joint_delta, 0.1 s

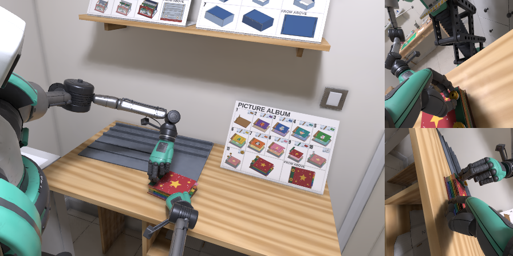R joints 43 18 -67 84 57 -34 -46, 477 123 0, 40 20 -89, -1 98 22, 0, tips 33 78 94, 29 110 121, 6 40 64, -10 37 59, -22 37 54. L joints 75 52 -86 73 117 -91 -114, 445 274 66, -2 -2 -100, 66 75 -2, 13, tips 16 -33 124, 23 -64 126, 6 -57 125, -10 -43 56, -22 -42 51. Torso joints 298. Base. Camera 171 -475 679, 42 78 -45, 89 -44 8

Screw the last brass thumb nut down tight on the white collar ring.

R500498500498495498504500t500500500i500498501m500500500r500500500l500500500 L501497500498498493493487t497483494i498516495m500502499r499500500l500500500 B500500500
